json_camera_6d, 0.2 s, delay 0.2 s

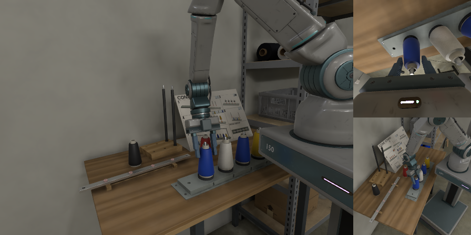R 101 122 674, 13 99 -6, 97 -11 23, 51. Base. Camera 392, -5 -97 -23
{"arm": {"position": [0.101, 0.122, 0.674], "rotation": [-0.225, 0.087, 0.970, 0.966, -0.111, 0.234], "gripper": 0.051}, "base": [0.000, 0.000, 0.000]}

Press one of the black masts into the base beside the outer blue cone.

{"arm": {"position": [0.101, 0.119, 0.674], "rotation": [-0.225, 0.087, 0.970, 0.966, -0.110, 0.234], "gripper": 0.068}, "base": [0.000, 0.000, 0.000]}
